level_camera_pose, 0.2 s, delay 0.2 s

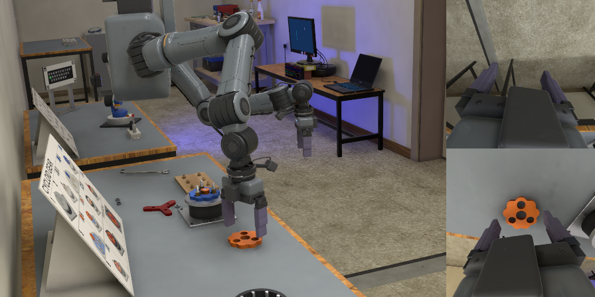R 13 597 1346, 0 100 0, -70 0 71, 94. L 246 633 2061, 0 100 0, 6 0 -100, 94. Base. Camera 1488, -2 28 96, 100 7 0
R503649586500600500430500571094 L562658765500600500506500400094 B500500500

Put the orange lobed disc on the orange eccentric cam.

R503656587500600500430500572094
